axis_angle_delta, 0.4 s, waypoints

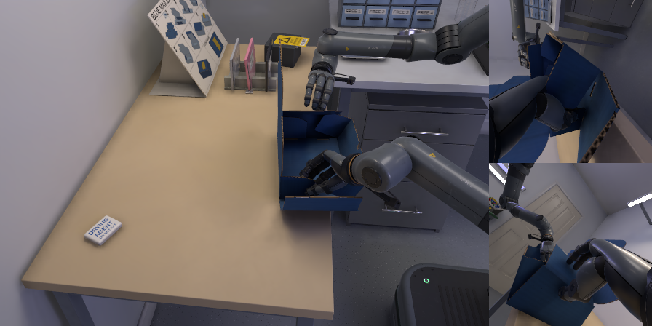R 569 -117 94, 15 80 -58, -3 59 81, 49, tips 17 14 124, 27 80 125, 6 78 124, -15 78 121. L 575 129 37, 69 4 -72, -5 100 0, 0, tips 17 -38 123, 24 -51 125, 6 -50 124, -13 -49 121. Base. Camera 587 865 699, 14 -76 -63, -99 -16 -3

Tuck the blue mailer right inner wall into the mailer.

right position: 0.8 0.9 -0.9; rotation: -0.87 0.06 0.49 10.4; gripper: 3.9; thumb: 0.1 0.7 -0.1; index: 0.0 -0.4 -0.1; middle: 0.0 -0.1 0.0; ring: 0.0 -0.4 0.0
left position: 0.0 0.1 -0.4; rotation: 0.28 0.78 0.56 0.6; thumb: 0.6 -3.0 -1.4; index: -0.1 1.7 -0.8; middle: 0.0 0.6 -0.4; ring: 0.0 0.5 -0.2
base: 0.0 0.0 0.0
